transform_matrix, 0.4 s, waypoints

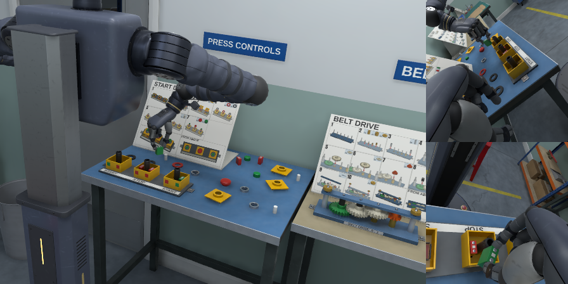R 356 -62 125, -1 0 -100, -82 57 1, 10, tips 15 30 124, 15 64 126, 7 45 63, -10 43 56, -22 42 51. L 398 359 171, -5 -25 -97, 16 95 -26, 19, tips 15 -23 125, 15 -70 125, 6 -43 74, -10 -41 66, -22 -39 59. Camera -843 -676 700, 88 30 -38, 36 -93 8
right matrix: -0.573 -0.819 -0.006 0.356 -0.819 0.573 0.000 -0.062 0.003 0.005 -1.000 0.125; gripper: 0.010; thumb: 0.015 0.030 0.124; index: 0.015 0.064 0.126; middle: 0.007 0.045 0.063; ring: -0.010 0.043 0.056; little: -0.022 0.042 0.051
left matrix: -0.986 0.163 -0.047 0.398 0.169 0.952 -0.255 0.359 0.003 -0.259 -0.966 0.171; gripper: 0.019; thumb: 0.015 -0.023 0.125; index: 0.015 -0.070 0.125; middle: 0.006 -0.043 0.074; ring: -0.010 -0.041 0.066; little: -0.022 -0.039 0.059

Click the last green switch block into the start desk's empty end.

right matrix: -0.120 -0.993 -0.019 0.343 -0.993 0.120 -0.005 0.092 0.007 0.019 -1.000 0.122; gripper: 0.000; thumb: 0.018 0.058 0.113; index: 0.020 0.037 0.114; little: -0.022 0.042 0.050
left matrix: -0.986 0.162 -0.046 0.398 0.169 0.952 -0.255 0.359 0.003 -0.260 -0.966 0.171; ring: -0.010 -0.040 0.065; little: -0.021 -0.039 0.059
